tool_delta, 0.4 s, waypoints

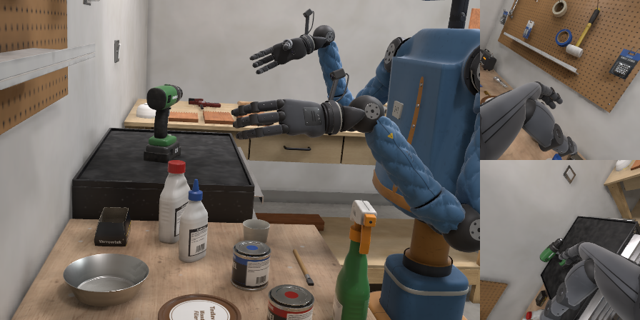R 98 68 1616, -47 18 -86, -75 43 50, 96, tips 17 -13 122, 29 106 124, 6 107 125, -18 107 121. L 33 167 981, -85 32 41, 49 20 85, 77, tips 17 1 124, 28 -92 125, 6 -93 125, -17 -93 121. Camera 479, 2 25 97, 100 -7 0

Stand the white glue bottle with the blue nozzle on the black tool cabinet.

R500500500500500500500 L483495533498468490493t500499500i500501500m500501500r500501500
